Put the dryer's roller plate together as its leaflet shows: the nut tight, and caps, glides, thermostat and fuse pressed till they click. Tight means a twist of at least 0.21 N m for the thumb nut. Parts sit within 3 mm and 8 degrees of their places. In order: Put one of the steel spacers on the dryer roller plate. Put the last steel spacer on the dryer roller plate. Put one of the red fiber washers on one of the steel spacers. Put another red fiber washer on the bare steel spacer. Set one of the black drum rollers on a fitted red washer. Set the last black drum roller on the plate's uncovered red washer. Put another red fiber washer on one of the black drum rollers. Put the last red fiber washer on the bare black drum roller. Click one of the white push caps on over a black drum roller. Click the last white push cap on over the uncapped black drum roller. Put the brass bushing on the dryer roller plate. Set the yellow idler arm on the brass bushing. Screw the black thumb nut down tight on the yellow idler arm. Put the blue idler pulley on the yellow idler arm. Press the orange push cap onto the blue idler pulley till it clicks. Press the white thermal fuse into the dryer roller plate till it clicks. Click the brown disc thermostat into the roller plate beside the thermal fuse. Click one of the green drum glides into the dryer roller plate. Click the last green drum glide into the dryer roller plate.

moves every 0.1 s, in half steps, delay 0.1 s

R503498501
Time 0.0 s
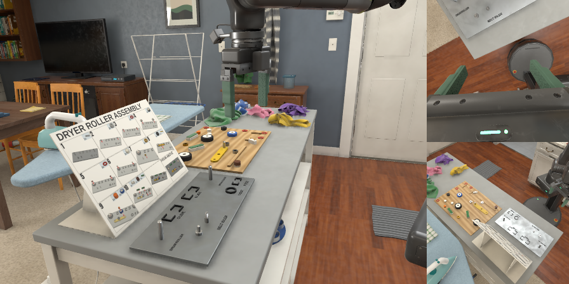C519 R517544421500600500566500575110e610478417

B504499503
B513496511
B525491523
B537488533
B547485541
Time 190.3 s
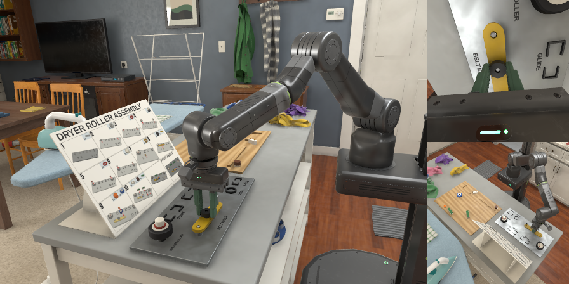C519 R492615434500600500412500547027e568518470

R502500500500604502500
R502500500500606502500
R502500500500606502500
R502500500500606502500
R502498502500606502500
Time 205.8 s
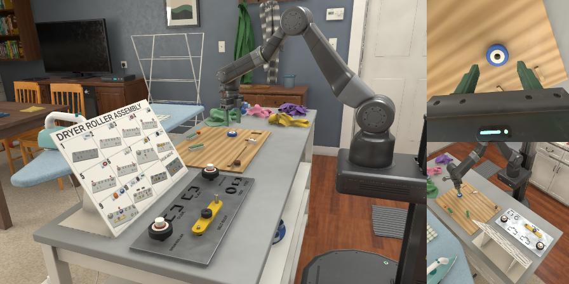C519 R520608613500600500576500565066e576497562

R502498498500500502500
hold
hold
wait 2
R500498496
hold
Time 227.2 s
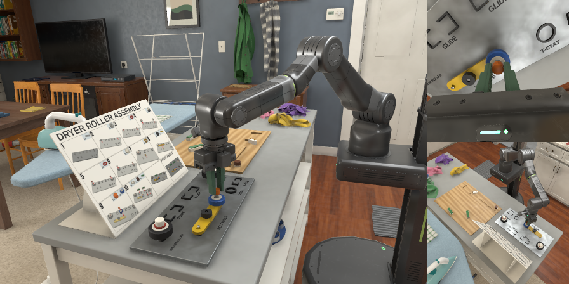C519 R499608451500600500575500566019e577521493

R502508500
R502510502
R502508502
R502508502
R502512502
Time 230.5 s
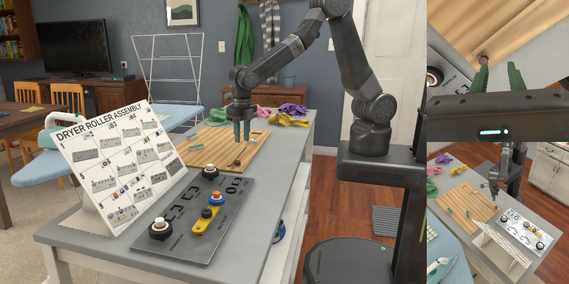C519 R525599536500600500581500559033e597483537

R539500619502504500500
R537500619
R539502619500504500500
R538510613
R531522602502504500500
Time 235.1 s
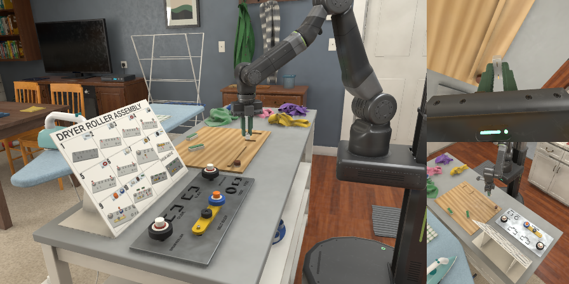C519 R528598541501600501599499514014e600480541

R476500396498530500500
R474498396498528500500
R474498394498528500500
R476498394498530500500
R477500398500530502500
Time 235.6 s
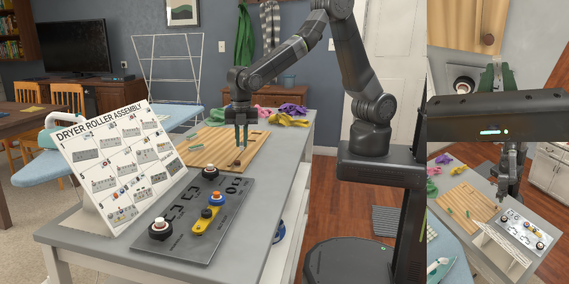C519 R521598511501600500599499486014e596485528

R478508410500528502500
R481522425498526500500
R487548449498516500500
R495570468
R499566488
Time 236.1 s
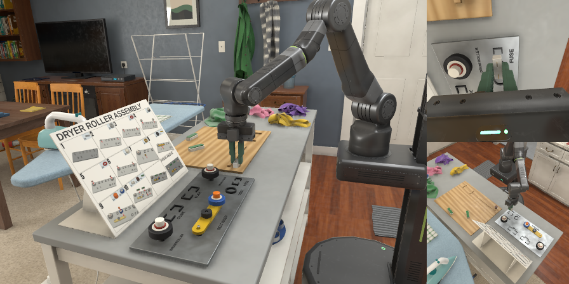C519 R516606491501600500594500466014e589494515

R502550498
R502526502
hold
hold
hold
hold
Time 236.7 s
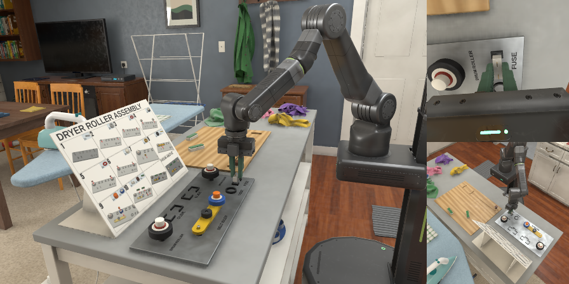C519 R515615490500600500594500466014e585499512

hold
R504498502
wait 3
R502500502
R500502502
R500506502
R502508500
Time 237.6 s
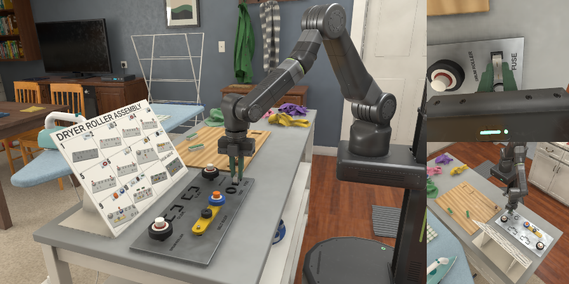C519 R515616490500600500594500466014e585499512

R502508500
R502508502
R502506502
hold
hold
R502500500
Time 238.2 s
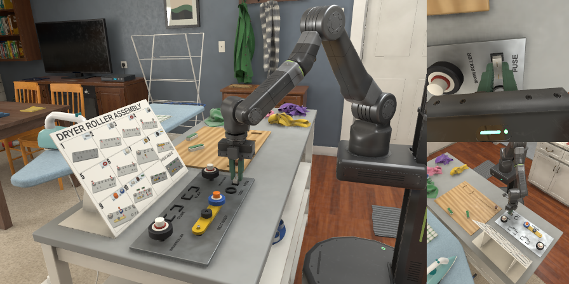C519 R515618490500600500594500466014e584500511

R502500500500500500514
hold
hold
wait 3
R502496502
hold
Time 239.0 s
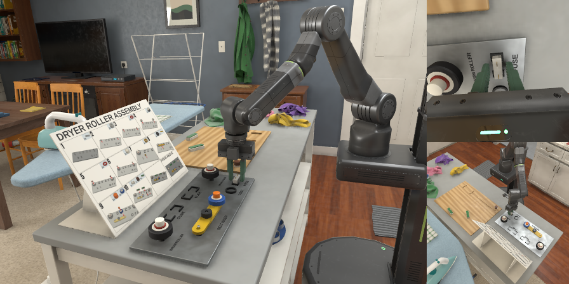C519 R515618490500600500594500466028e584500511

hold
hold
R502468502
R502436504500500500514
R504420518500496500500
R505422532500488500500
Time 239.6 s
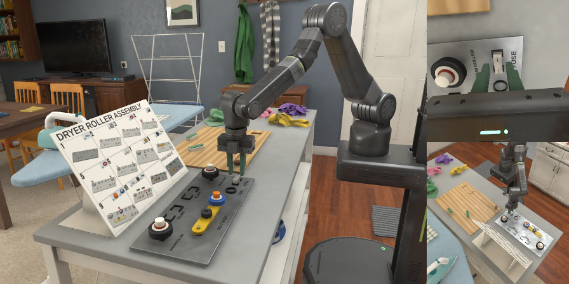C519 R515611490500600500594500466028e586497513

R503446538500470500500
R506474542500452500500
R506492548500444500500
R507494556500444500500
R507496560500444500500
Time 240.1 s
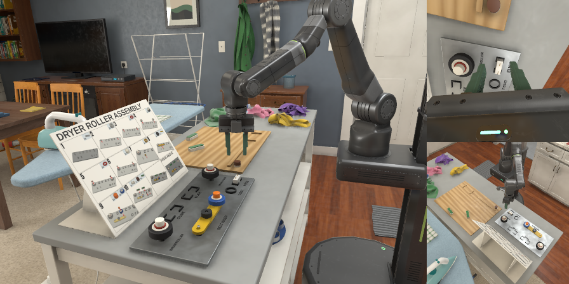C519 R516600501500600500600500499042e592490521

R506498562500444500500
R505500558500444500500
R507504554500444500500
R506512548502450500500
R506522542502460500500
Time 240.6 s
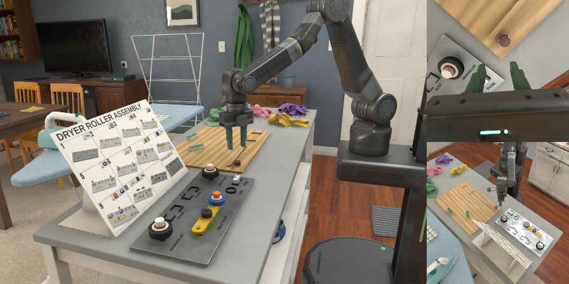C519 R518600516500600500587500550042e592487528

R505540532500478500500
R504550520500492500500
R503534510
hold
hold
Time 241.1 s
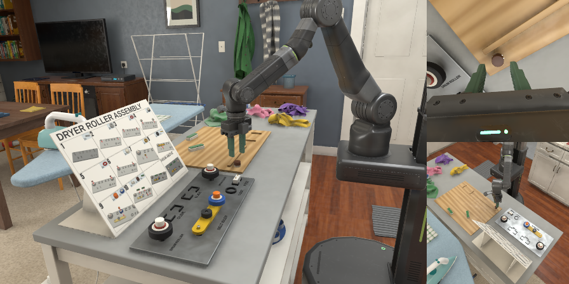C519 R518610523501600500575499566042e588490530

hold
R502520500
R502540500
R502540500
R502526502
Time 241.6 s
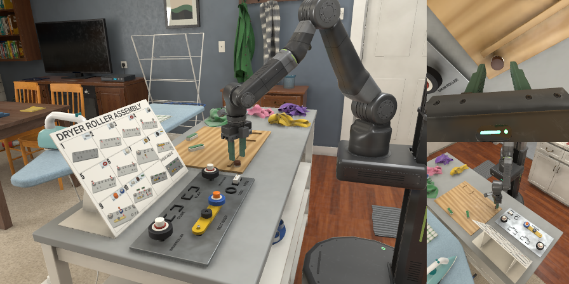C519 R518614523501600501575499566042e585492529

R504512502
hold
hold
R502498502500500500460
R502498502500500500460
R502498502500500502460
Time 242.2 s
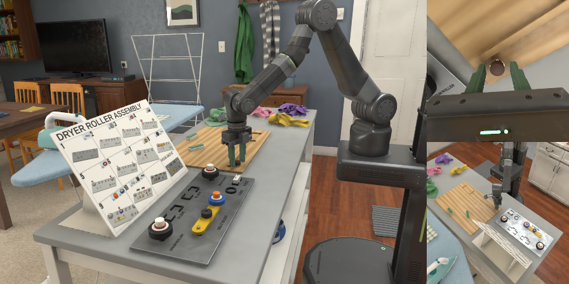C519 R518618524501600500575499566042e583494528

hold
R502498500500500500468
hold
hold
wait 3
R502472502
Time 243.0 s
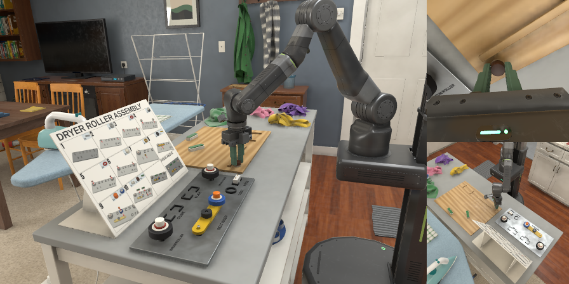C519 R518618523500600501575500566023e584494528

R502444500
R499422490
R498418474
R493434444
R486460417
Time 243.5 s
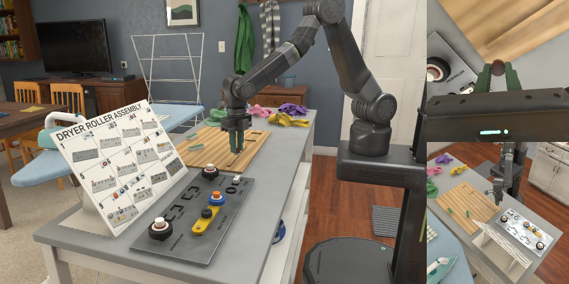C519 R518603521500600501575500566023e591488529

R483482403
R483492399
R483498399
R483502399
R485514403
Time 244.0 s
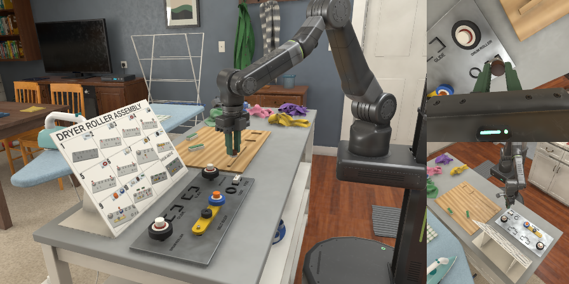C519 R513598495500600501575499566023e590493517

R488528413
R493552440
R497568470
R501562492
R502546500
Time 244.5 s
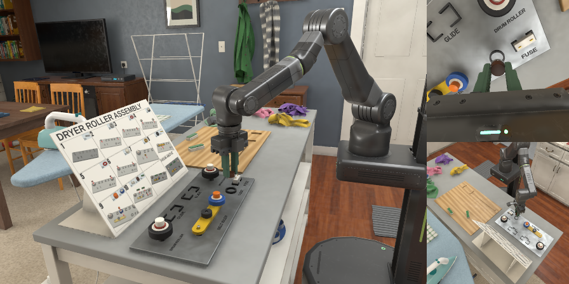C519 R510609475500600501575499566023e584504505

R502522502
hold
R504498502
hold
hold
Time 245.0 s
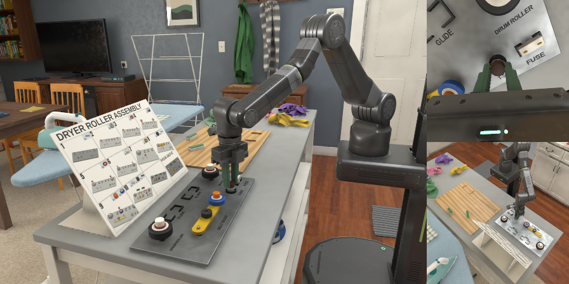C519 R510615475500600501575500566023e582506504

hold
R502500502
R500504502
R500506502
R502506500
R502508500
R502508500
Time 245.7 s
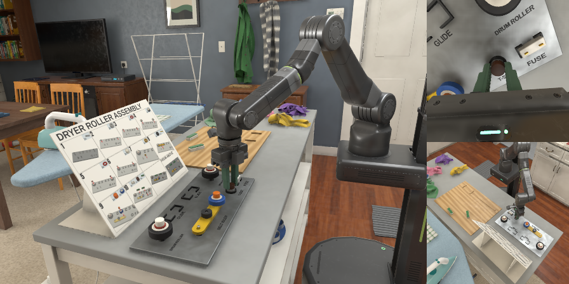C519 R510617475500600501575499566023e581507504

R502504502
hold
hold
R502500500
R502500500500500500515
R502500500500500500514
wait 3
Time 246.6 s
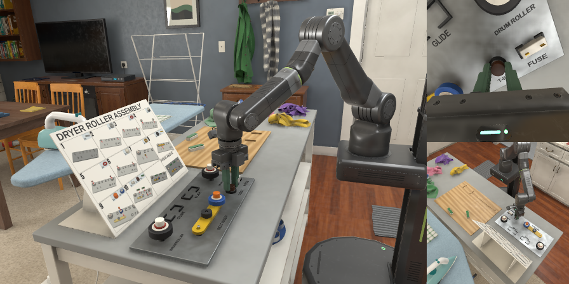C519 R510618475500600501575500566031e581507503

hold
R502496502
hold
hold
R502464502
R501430506498500500503
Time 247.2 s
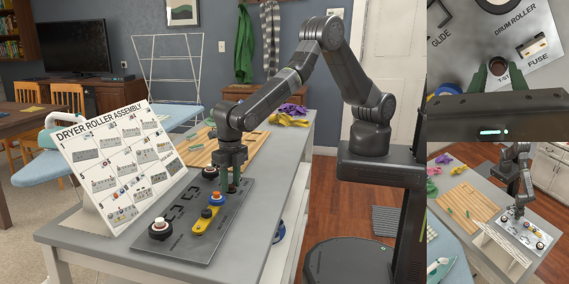C519 R510617475500600501575499566037e581507503

R492416527498494500500
R485422552500486500500
R475448579500468500500
R471478597500452500500
R466496614502446500500
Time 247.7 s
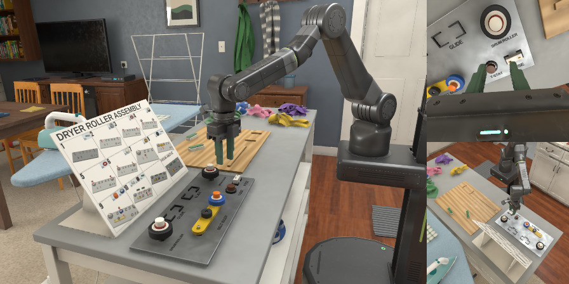C519 R505599488500600500562500578040e584499512

R463498622502446500500
R463496624500448500500
R465496622500448500500
R465498622500448502500
R463498622500448502500
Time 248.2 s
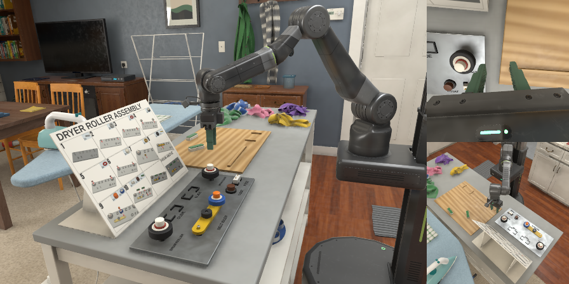C519 R495599521500600500516500599040e578499527

R461498624502448500500
R463498624502446500500
R463500622500446502500
R464500618500448502500
R471510601502454500500
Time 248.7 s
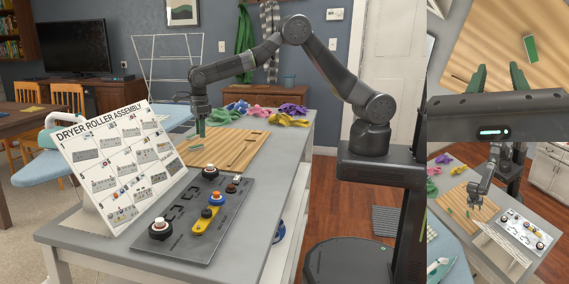C519 R484599555500600499466500594040e570504543

R477522578502460500500
R486540549500476502500
R495552529
R499536512
hold
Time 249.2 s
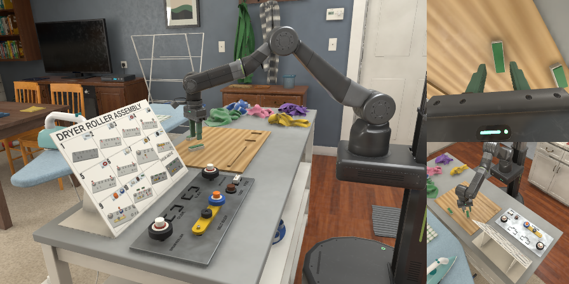C519 R479609571500600500444500583040e562513553

hold
hold
hold
R500516500500496500500
R500534500500492500500
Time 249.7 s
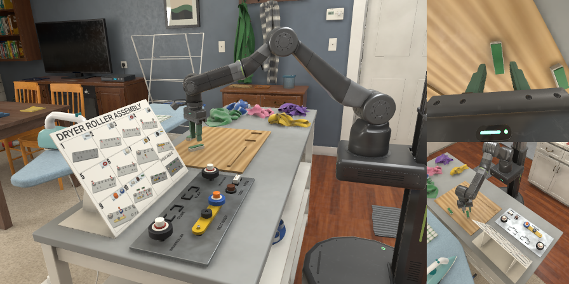C519 R479610571499600500444500583040e562513553

R500538500
R500532500500498500500
R502524500
R502518500
R502508502
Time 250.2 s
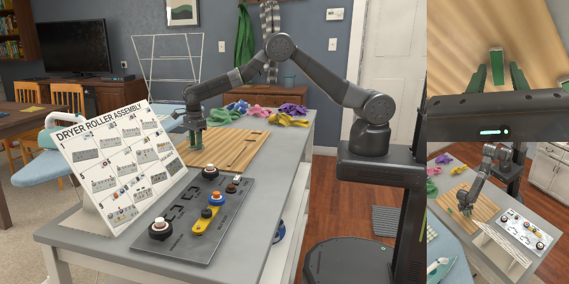C519 R478619571500600500441500581040e559518553

hold
hold
R502498500500500500460
hold
hold
hold
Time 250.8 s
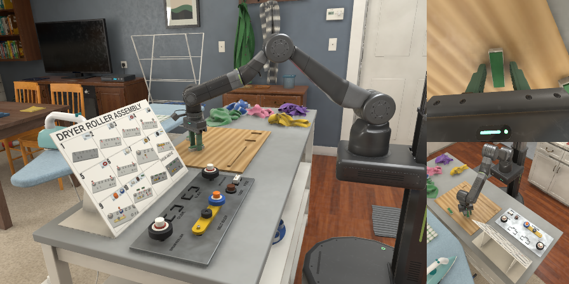C519 R478620571500600500441500581039e558519553

hold
hold
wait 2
R502470502
R502440500
R505420488
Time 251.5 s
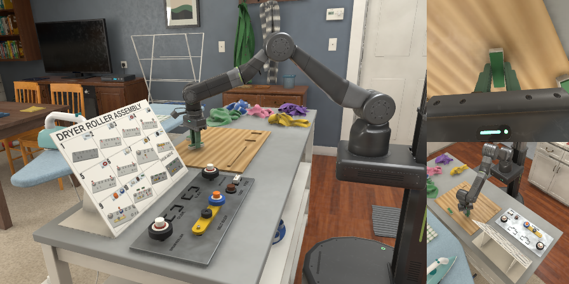C519 R478616571500600500441500581021e559518553

R509416469500498500500
R519434440500490500500
R526462415500482500500
R527486399500480500500
R527496395500482500500
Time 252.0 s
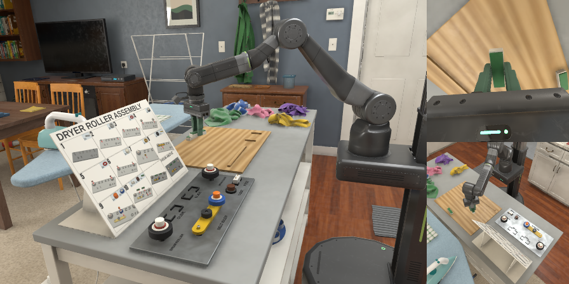C519 R482600556499600500434499575021e567507546

R527498395500482500500
R527496395498482500500
R525498395498482500500
R518498394500480500500
R508496393500480500500
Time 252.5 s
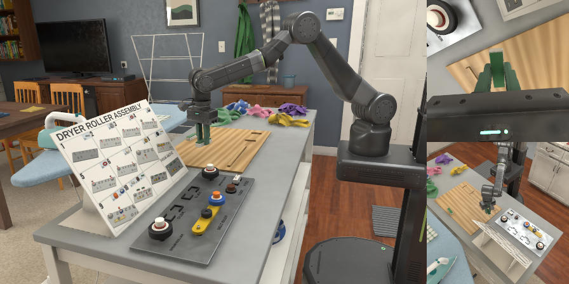C519 R489600526499600500422500562021e573503532

R500496394500482500500
R491498396498482500500
R483500397498482500500
R477500398500482500500
R473500400500482500500
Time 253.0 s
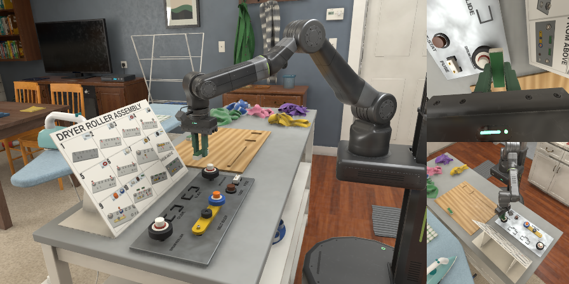C519 R486599497500600500412500547021e572509517

R471508404498482500500
R472524410498482500500
R480550436498488500500
R491570465
R497564488
